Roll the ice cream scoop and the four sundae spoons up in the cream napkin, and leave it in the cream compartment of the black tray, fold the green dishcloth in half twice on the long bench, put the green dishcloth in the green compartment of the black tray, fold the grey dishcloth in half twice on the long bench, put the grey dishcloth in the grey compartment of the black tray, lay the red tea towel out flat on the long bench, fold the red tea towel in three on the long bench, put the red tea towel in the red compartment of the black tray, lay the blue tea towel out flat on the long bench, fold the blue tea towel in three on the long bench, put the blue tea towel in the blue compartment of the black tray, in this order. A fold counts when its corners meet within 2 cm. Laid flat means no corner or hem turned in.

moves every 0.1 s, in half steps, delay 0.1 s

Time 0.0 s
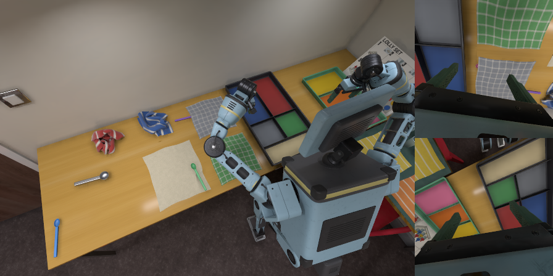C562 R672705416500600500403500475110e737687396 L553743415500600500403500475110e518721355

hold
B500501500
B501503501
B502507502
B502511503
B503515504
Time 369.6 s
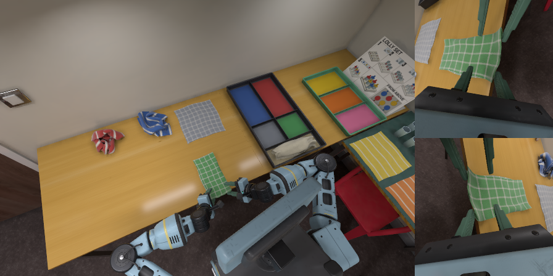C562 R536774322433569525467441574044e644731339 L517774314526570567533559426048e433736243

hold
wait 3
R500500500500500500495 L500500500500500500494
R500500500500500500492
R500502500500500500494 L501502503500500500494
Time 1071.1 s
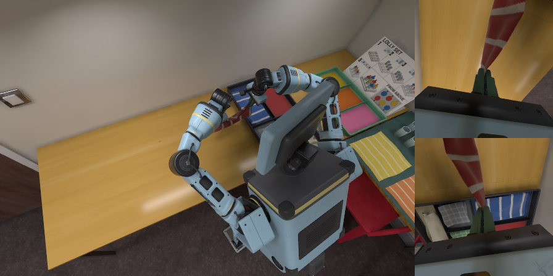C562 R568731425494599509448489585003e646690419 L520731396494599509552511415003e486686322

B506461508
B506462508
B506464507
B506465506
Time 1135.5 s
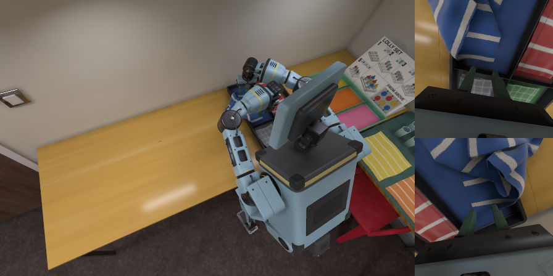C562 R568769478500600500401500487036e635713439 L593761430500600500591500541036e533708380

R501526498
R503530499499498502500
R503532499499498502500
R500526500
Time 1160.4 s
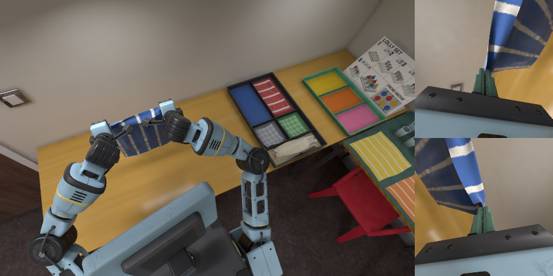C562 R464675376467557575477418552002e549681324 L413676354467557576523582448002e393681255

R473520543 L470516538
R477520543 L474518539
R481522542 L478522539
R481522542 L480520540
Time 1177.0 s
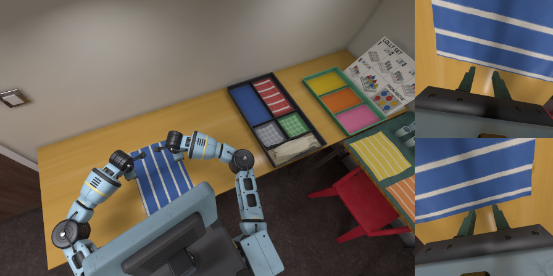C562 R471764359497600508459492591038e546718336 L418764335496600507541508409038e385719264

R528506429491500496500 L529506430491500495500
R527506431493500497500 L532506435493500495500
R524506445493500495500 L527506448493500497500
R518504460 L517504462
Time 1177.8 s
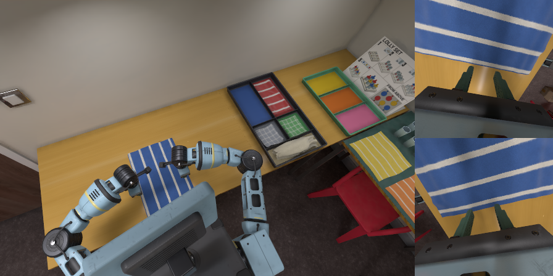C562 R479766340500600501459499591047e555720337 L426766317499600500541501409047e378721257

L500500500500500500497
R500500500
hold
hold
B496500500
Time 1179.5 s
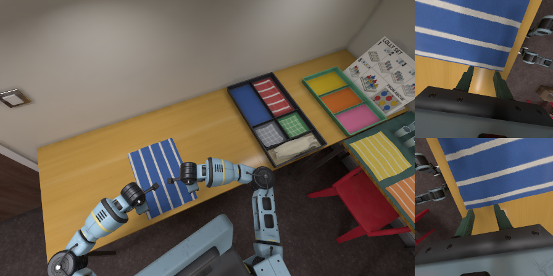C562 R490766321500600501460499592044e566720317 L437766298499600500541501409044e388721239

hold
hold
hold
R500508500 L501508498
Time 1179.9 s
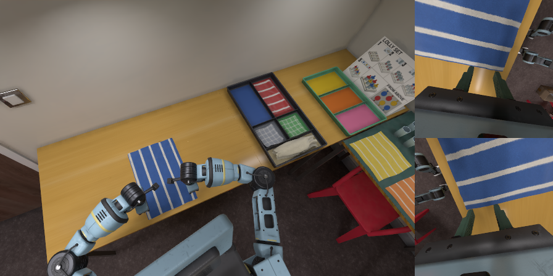C562 R490766321500600501460499592044e566720317 L437766298499600500541501409044e388721239

R500520500 L500518496
R501532498 L500530496
R501538498 L502536494
R503540497 L505540493
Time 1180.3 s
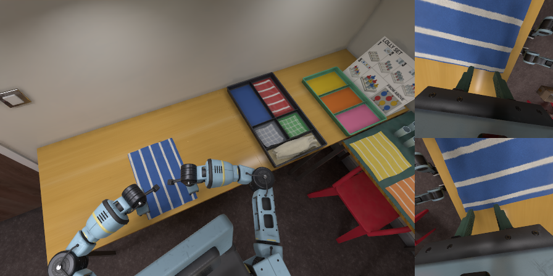C562 R490771321500600501460499592044e566722317 L437770297499600500540501409044e387723239

R503540497 L505540493
R503530499 L506534496
R501520498 L505524498
R500510500 L503512497
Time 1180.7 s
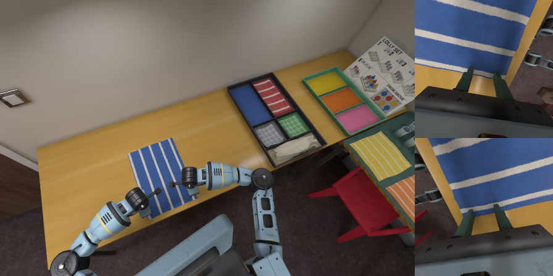C562 R490778321500600501460500592044e567726317 L438778296499600500541501409044e387727238

hold
R500500500
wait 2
R500502500 L500502500
hold
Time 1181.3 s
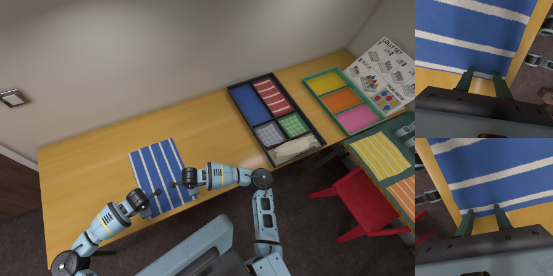C562 R490779321500600501460499592044e567727317 L438779296499600500540501409044e387728238

R500504500 L500504500
R500504500 L500504500
R501504496 L501504496
R504504491 L503504493
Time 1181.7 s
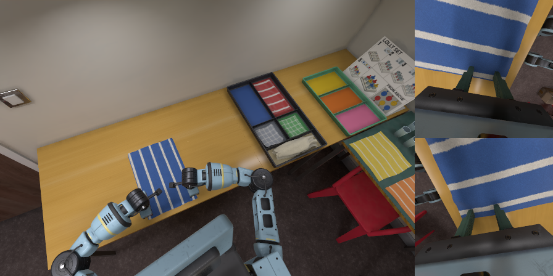C562 R490780321500600501460499592044e567727317 L438780296499600500540501409044e387728238

R506504485 L505506487
R507504481 L509504482
R510504480 L510504480
R510504480 L508504479
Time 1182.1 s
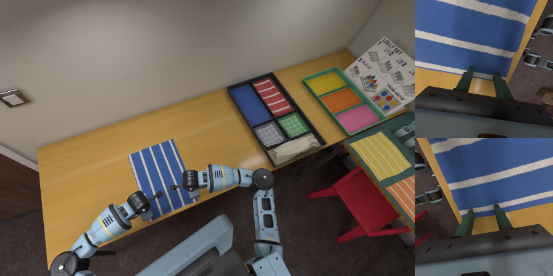C562 R492780317500600501460499592044e568727317 L440780293499600501540501409044e386729238

R510504480498498499500 L508504479
R508504479 L508504479
R509504478 L508504479
R510504480 L510504480
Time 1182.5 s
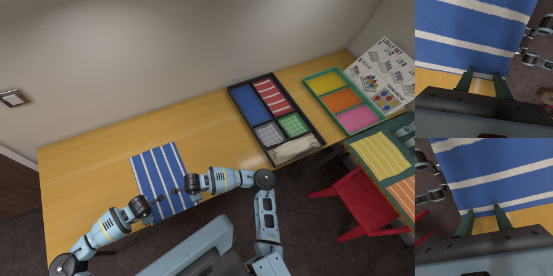C562 R493780313500600500459500591044e570728317 L441780289499600501541501409044e385729236

R508504484 L508504484
R507504488 L504504489
R503504493
L501504496
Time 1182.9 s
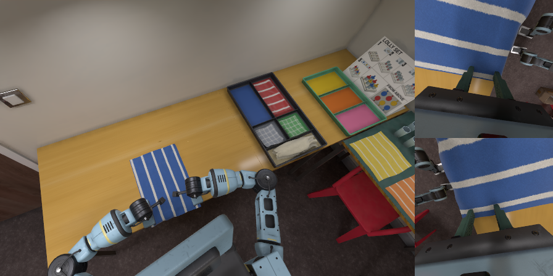C562 R495780310500600500459500591044e572728317 L443780286499600501540501409044e385729236

hold
hold
hold
R501494498503500503504 L500494500502500501504
R500484494507500505509 L499484497506498502509
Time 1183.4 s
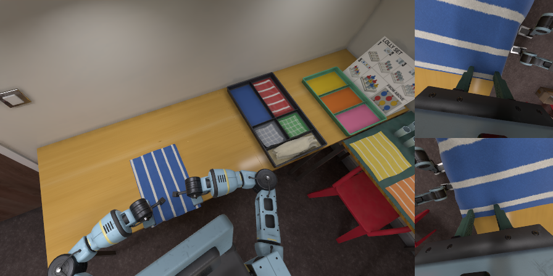C562 R495780310500600500459500591044e572728317 L443780286499600501540501409044e385729235

R503474486512500507500 L501474492511498504500
R507472481517500507500 L502470484517500507500
R510478474520500510500 L507480477522500509500
R510490469524500511500 L511494472524500511500
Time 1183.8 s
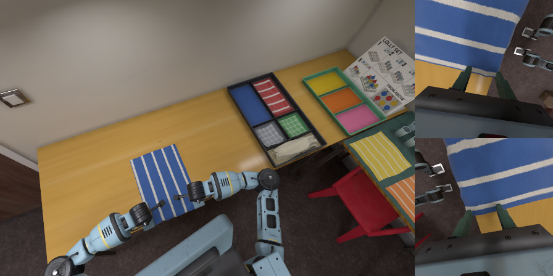C562 R496775308496600509459490591053e574725317 L443775284496600508541509409053e383726234

R511504472526500510500 L511506472524500511500
R511518476526500510500 L509516476525500512500
R506532485524500511500 L506528485524500511500
R502540494522500511504 L502536494522500511504
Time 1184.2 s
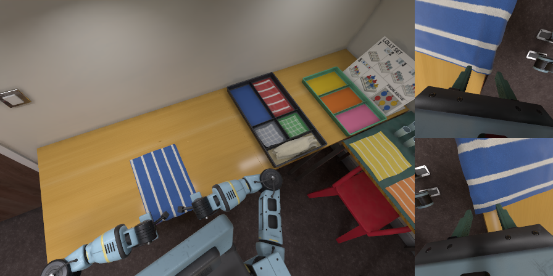C562 R498775302488595527461470587053e576725317 L445776278488596527539530413053e382726232

R496532511524500509500 L496530509524500509500
R491520522526500510500e496510500 L492520521526500510500
R491508522522500511500 L491510522522500511500
R493502519516500508496 L493504517516500508495
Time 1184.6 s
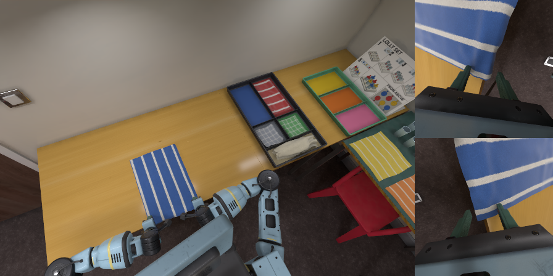C562 R498782303480587544464452580057e576730317 L445782280480588544536548420057e382731232

R496498509509500504500 L497496507509500504500
R499492502504500501492 L499492502504500501496
R501484498 L501484498e501484503
R501478496500500500496 L503478497500500500496
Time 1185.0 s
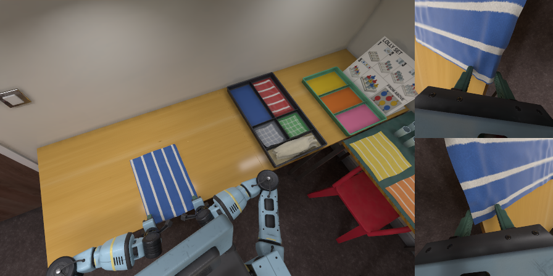C562 R497782306477583551466444576048e576730317 L444782282477583551534556424048e382731232

R501476496 L503478497
R501478498 L501478498
R501484498 L501482498
R501488498 L501488498
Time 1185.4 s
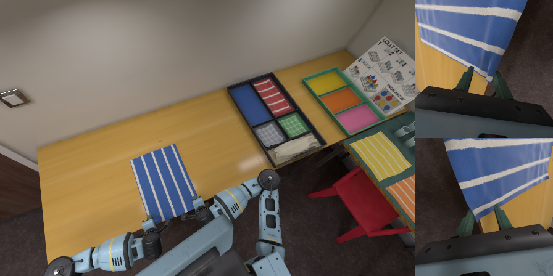C562 R497777305477583551466444576044e576727317 L444777282477583551534556424044e382728233

hold
R500498500500500500503 L501498503500500500503
hold
R502500501500500500495 L500500500500500500494
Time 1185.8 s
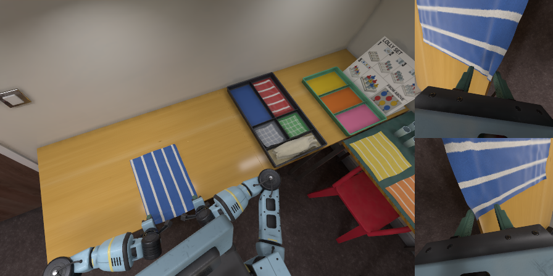C562 R497775305477583551466444576047e576726317 L444775281477583551534556424048e383727233

hold
R500500500
hold
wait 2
R501496498500502500497 L501498498500500500503
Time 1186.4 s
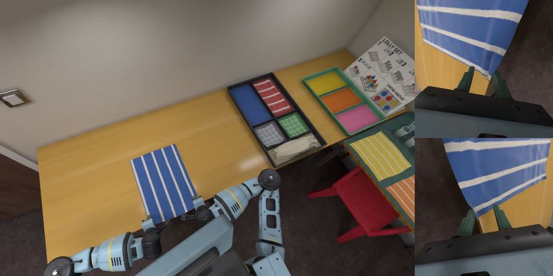C562 R497775305477583551466444576042e576726317 L444775281477583551534556424042e382727233

R500494496500502500494 L500494494500500500495
R500492494 L502490494
R502492494500500500494 L504492495500500500491
R501498496 L503500497
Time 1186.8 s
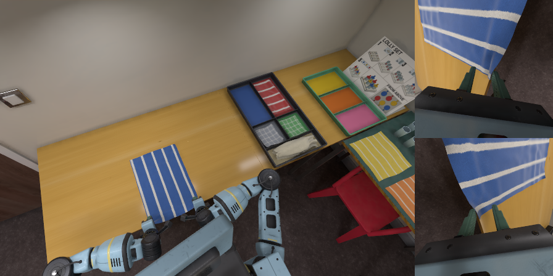C562 R497774304477583551467444576031e575726317 L445774280477583551534556424031e382726233

R501506498500500500494 L503506499500500500494
R499512497 L503510499
R499512497500498500494 L500512500500500500494
R500510500 L500512500
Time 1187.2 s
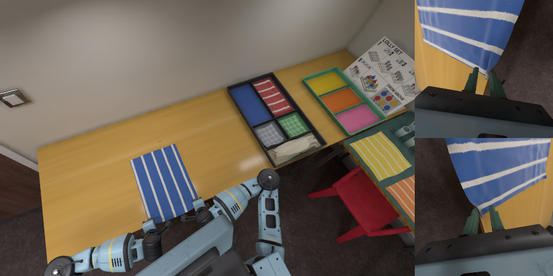C562 R497775303477583551467444576019e575726317 L445775280477583551534556424019e383727233

R502508501500500500494 L500510500500500500494
R503508499 L501508498
R501506496500500500495 L501506496500500500495
R501504496 L500504494
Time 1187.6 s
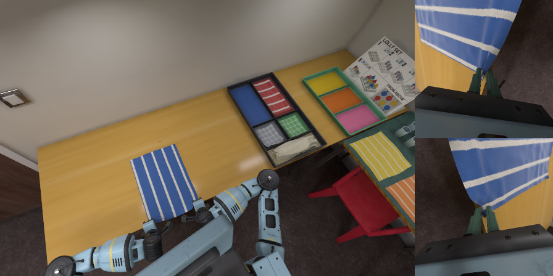C562 R498777303477583551467444576006e575728317 L445777280477583551534556424006e383729233

R501504496500500500497 L500504494500500500497
R501504496 L500504494
R501504496 L501502496
L501500498
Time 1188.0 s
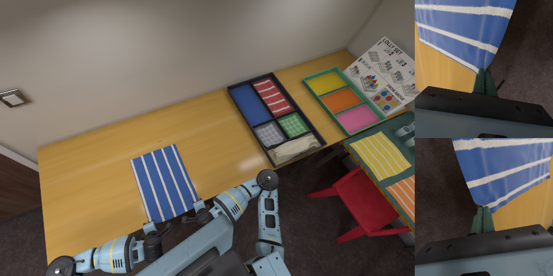C562 R498778302477583551467444576002e575728317 L446778279477583551534556424002e383729233

R501500498500500500497 L501500498500500500497
L500500500
hold
hold
hold
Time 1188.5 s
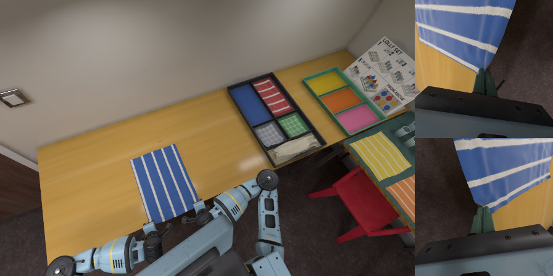C562 R498778302477583551467444576002e575728317 L446778278477583551534556424002e383729233

R499494502496500499500 L499494502496500499500
R499486504493500495500 L500488504493500497500
R499478508490500494500 L498480506491500496500
R497472507487500495500 L497474507487502495500
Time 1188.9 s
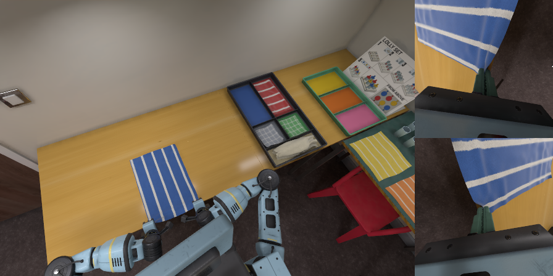C562 R498776302479585548465447578002e575727317 L446776279478585548535552422002e383728233

R496468509485500494500 L495472509485500494500
R496470511484500492500 L496472511484500492500
R495474513482500491500e503476499 L495474513482500491500e499476497
R494478515479500492500e501478498 L494474515479500492500
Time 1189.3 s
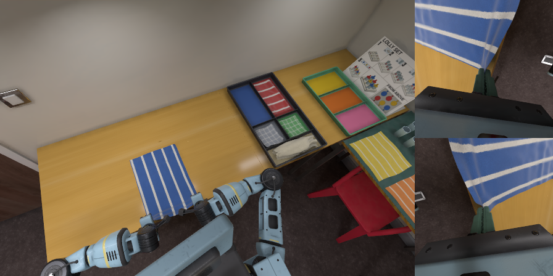C562 R497769305483591538463458583002e576723317 L445770281483591538537541417002e382724232

R493476517479500492500 L493474517479500492500
R491476518479500492500 L495474518480500490500
R492476516480500490500 L493474517480500490500
R492478516480500490500 L493476517480500490500
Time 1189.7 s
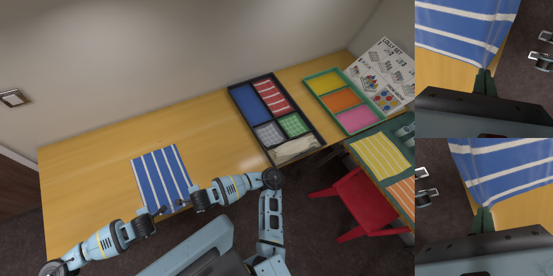C562 R495764308489597524461474588002e575719316 L443764285489597524540526412002e383720233

R495480513483500493500 L494480515483500493500
R498484510489500496500 L496486511489500496500
R500490506494500498500 L498492506494500498500
hold
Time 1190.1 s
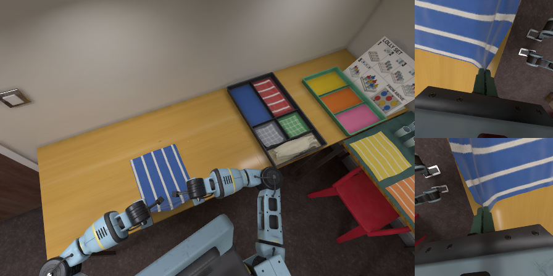C562 R494760311494599513460486590002e573717317 L442761288494599513541514410002e384719235

hold
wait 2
B501500500
B509500500
B524500500
